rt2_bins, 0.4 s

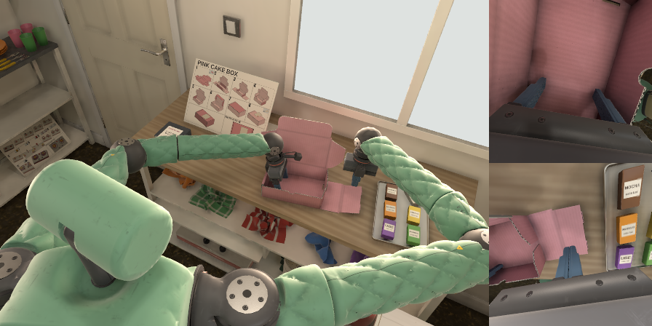R 727 -578 110, 2 1 -100, -18 -98 -1, 0. L 776 -318 17, -5 -25 -97, -98 18 0, 90. Base. Camera -230 -282 1136, 70 8 -71, 10 -99 -1

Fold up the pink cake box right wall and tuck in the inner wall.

0 121 87 75 165 109 125 244 127 127 128 128 128 128 45 128 128 128
